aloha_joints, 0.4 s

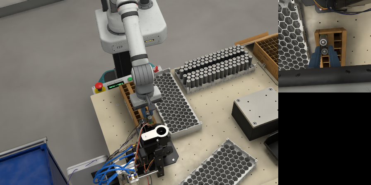R joints 1 41 84 0 55 -9, 677 -6 68, 0 0 -100, 14 -99 0, 18. Torso joints 430. Camera 1484 -107 1144, -65 6 -76, 21 97 -9
[0.009, 0.724, 1.464, -0.001, 0.955, -0.150, 0.16, 0.430]

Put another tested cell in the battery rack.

[0.009, 0.716, 1.460, -0.001, 0.966, -0.150, 0.00, 0.430]
